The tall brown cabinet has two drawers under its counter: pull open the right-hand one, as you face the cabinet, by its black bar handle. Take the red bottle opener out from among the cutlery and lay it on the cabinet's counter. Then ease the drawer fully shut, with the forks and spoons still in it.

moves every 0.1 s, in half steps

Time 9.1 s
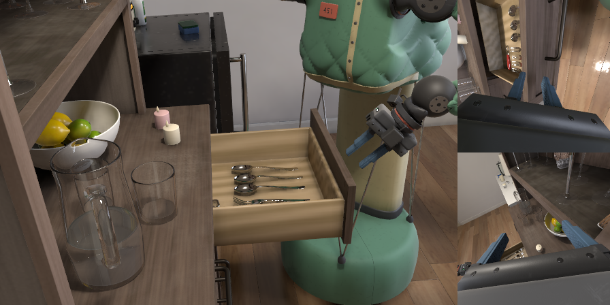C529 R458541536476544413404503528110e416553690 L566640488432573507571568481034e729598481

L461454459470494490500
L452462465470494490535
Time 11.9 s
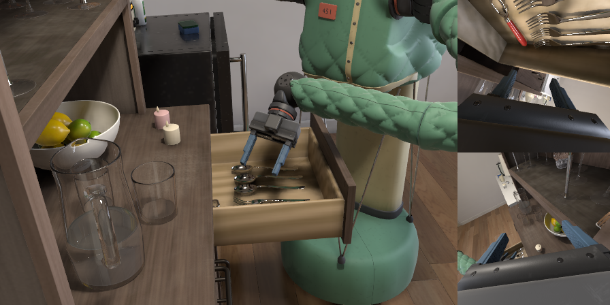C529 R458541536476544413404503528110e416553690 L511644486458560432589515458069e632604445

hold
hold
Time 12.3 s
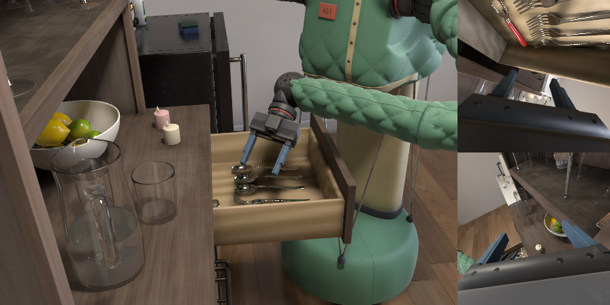C529 R458541536476544413404503528110e416552690 L511644486458560432589515458069e631603445

Le484452488
Le482440486
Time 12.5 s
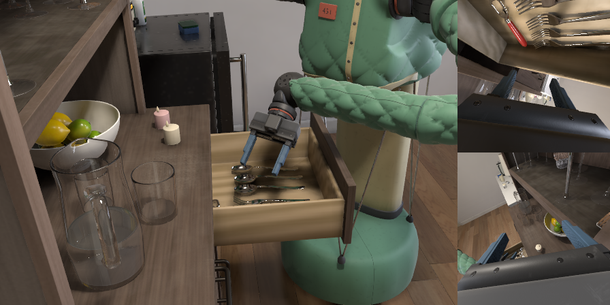C529 R458541536476544413404503528110e416553690 L511644486458560432589515458069e630598444

Le480444490
L502496500e480446492
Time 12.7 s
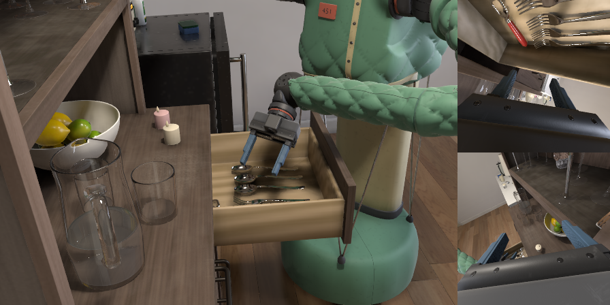C529 R458541536476544413404503528110e416552690 L511644486458560432589515458069e628592442

Le480444492
Le478444494
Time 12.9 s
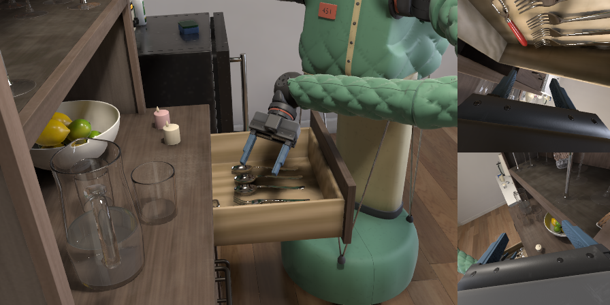C529 R458541536476544413404503528110e416552690 L511644486458560432589515458069e626585442

Le476444496
Le474442498
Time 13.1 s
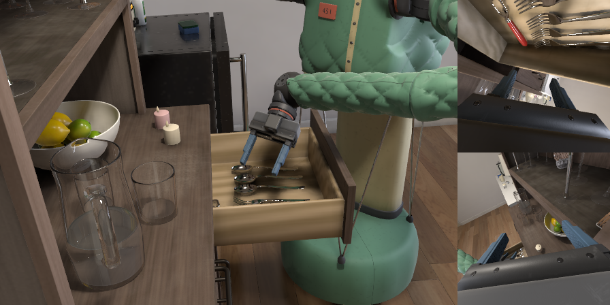C529 R458541536476544413404503528110e416552690 L511644486458560432589515458069e623579441

Le472442500
Le472442500
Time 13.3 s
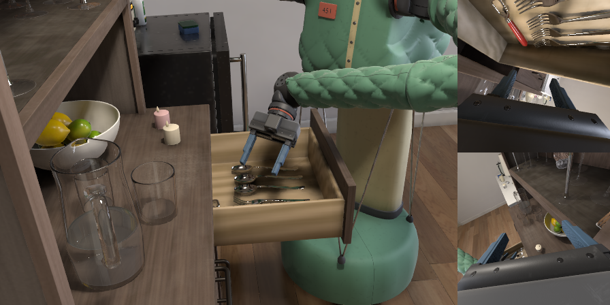C529 R458541536476544413404503528110e416552690 L511644486458560432589515458069e621572441

Le474444502
hold
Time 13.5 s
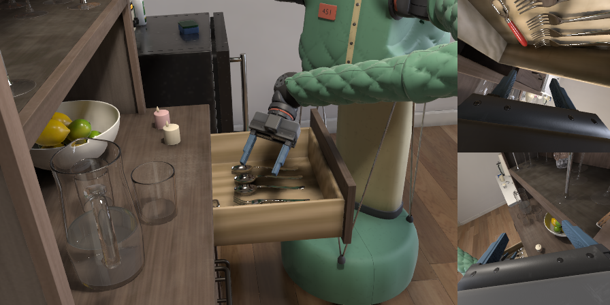C529 R458541536476544413404503528110e416553690 L511643486458560432589515458069e618566441

hold
hold
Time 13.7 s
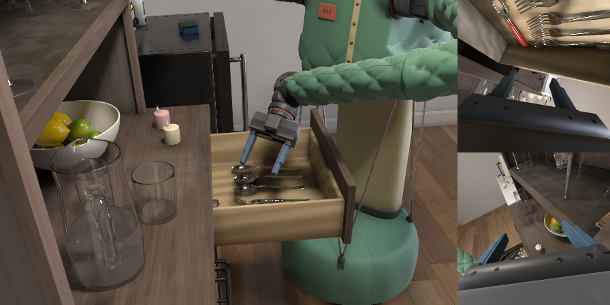C529 R458541536476544413404503528110e416553690 L511644486458560432589515458069e618565441

hold
hold
L482518508
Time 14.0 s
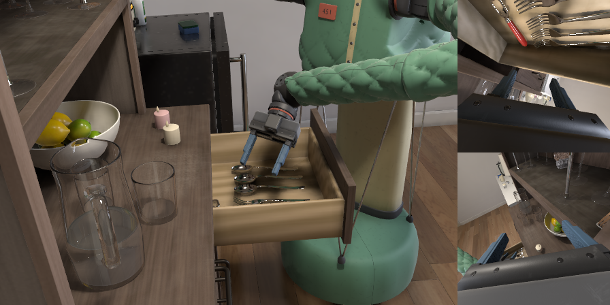C529 R458541536476544413404503528110e416553690 L511644486458560432589515458069e618565441

L462538514
L442556519
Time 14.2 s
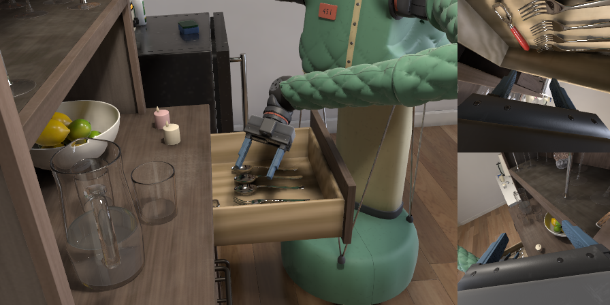C529 R458541536476544413404503528110e416553691 L507648488458560432589515458069e612568442

L432568523e410546521
L436564519e418544523
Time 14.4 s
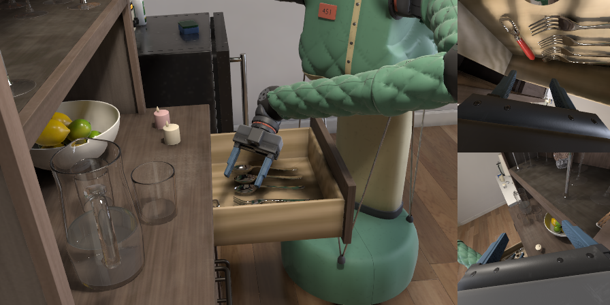C529 R458541536476544413404503528110e416552690 L499656490458560432590515458069e602573445

L446550513
L462534506
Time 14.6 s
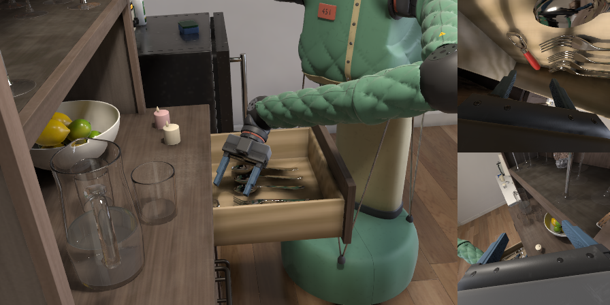C529 R458541536476544413404503528110e416553690 L493662492458560432590515458069e596577447

L474522502
L488510500
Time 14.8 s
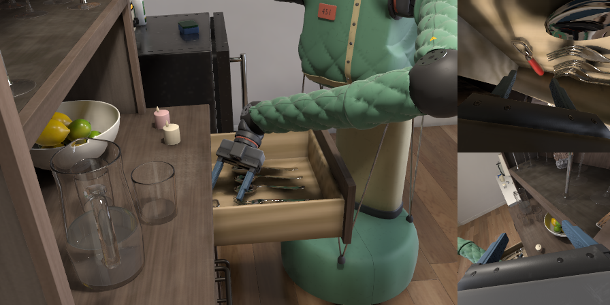C529 R458541536476544413404503528110e416553690 L489665492458560432590515458069e593579448

hold
hold
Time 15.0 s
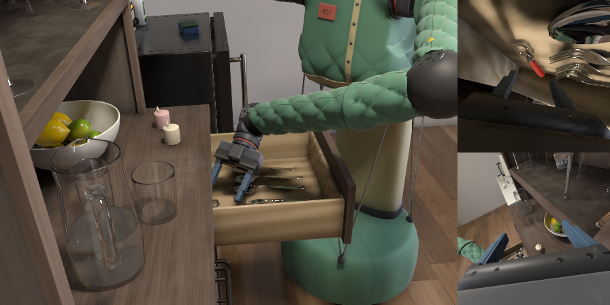C529 R458541536476544413404503528110e416553690 L489665492458560432589515458069e592579448

hold
L496502496
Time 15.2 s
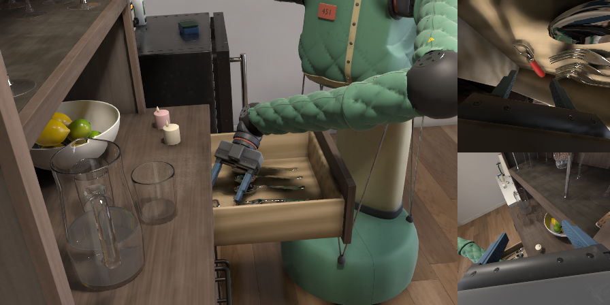C529 R458541536476544413404503528110e416553690 L488665492458560432589515458069e592579448

L492506490
L490512484
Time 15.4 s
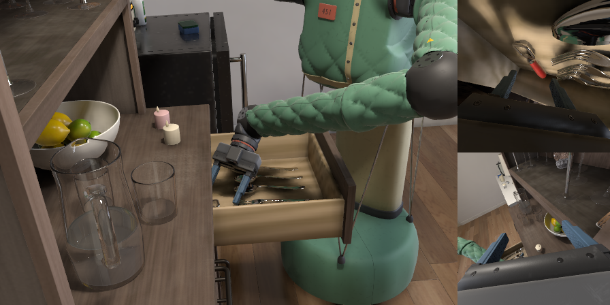C529 R458541536476544413404503528110e416553690 L487667490458560432590515458069e592580448

L488516480
L488518480500500496500
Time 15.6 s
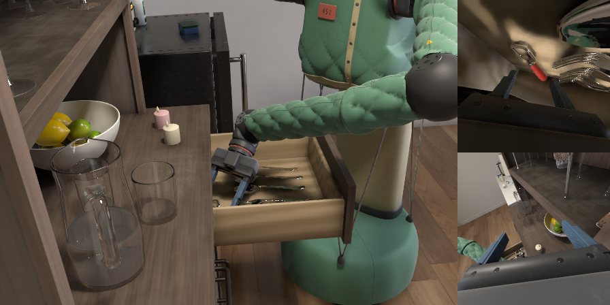C529 R458541536476544413404503528110e416553690 L485669488458560432590514458069e592581448

L488518482500500492500
L490518486500500484500
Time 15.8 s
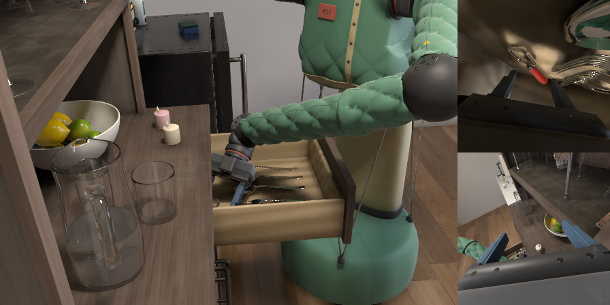C529 R458541536476544413404503528110e416553690 L484672486461562432590510458069e590581449

L492516488502500478500
L494510492502500480500
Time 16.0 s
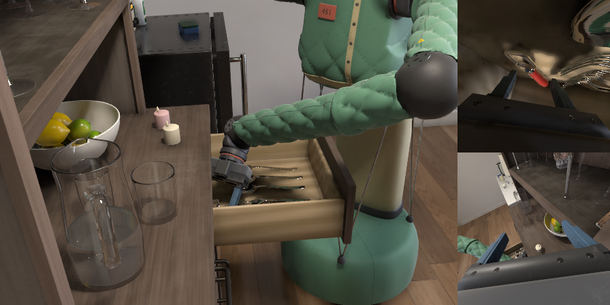C529 R458541536476544413404503528110e416553690 L483673485467565432591503458069e588580450

L496508496502500482500
L500504498502500486500
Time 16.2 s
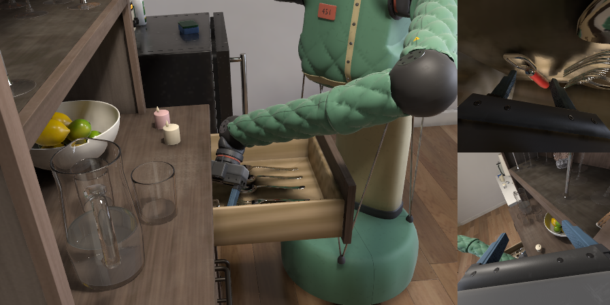C529 R458541536476544413404503528110e416553690 L482674484471568432591497458069e585579451

L502502498502500490500
L502500500
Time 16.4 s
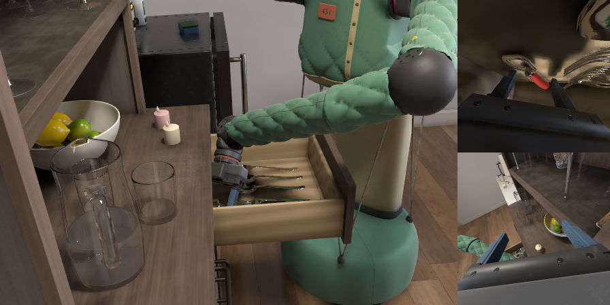C529 R458541536476544413404503528110e416553690 L482675484473569433591494458069e585579451

L500498500500500498500
hold
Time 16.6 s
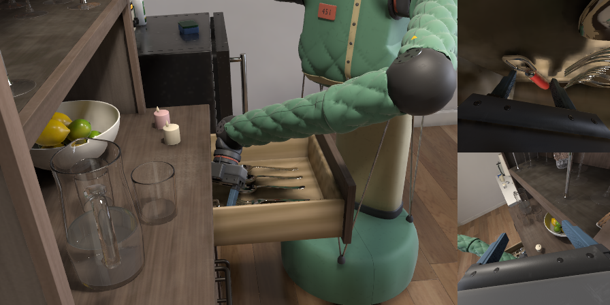C529 R458541536476544413404503528110e416553690 L482675484473569433590494458069e584579451

L502496500500500500460
L502496500500500500460
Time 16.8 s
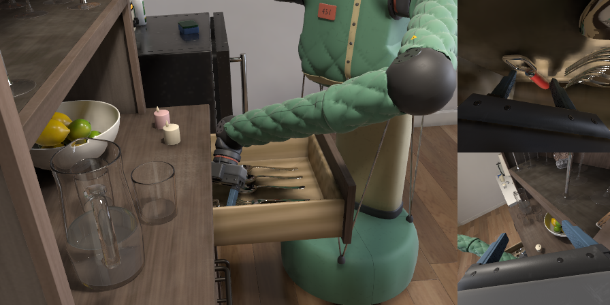C529 R458541536476544413404503528110e416553690 L482675484474569433590494458069e584579451

L502496500500500500460
L502498502500500502460
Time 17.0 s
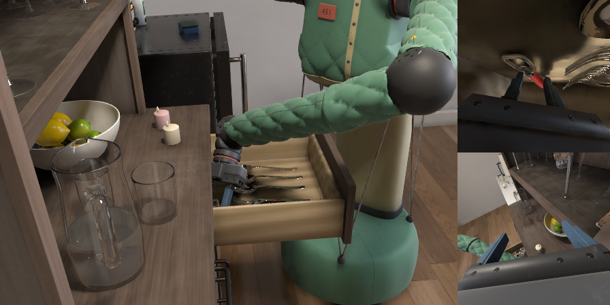C529 R458541536476544413404503528110e416553690 L482675484473569433590494458030e584579451

L502498502500500502460
hold
